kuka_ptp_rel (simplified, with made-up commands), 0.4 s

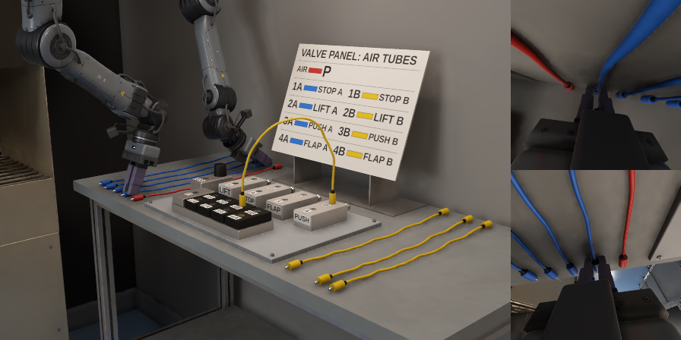R joints -7 -1 -61 65 9 -84 7, 107 10 16, -24 -26 -93, 72 -69 0, 13. L joints 40 21 -123 55 -13 -67 -13, 419 334 18, 57 57 -60, -71 71 0, 14. Torso joints 745. Base. Camera 599 -1499 472, -11 96 -25, 99 11 -1

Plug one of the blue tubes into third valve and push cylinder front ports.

R: PTP_REL {A1 -1.85, A2 4.86, A3 -2.20, A4 9.01, A5 1.28, A6 0.48, A7 0.67}
R: GRIP(0.0)
L: PTP_REL {A1 2.68, A2 5.18, A3 3.47, A4 9.45, A5 -3.64, A6 0.35, A7 -0.48}
L: GRIP(0.0)
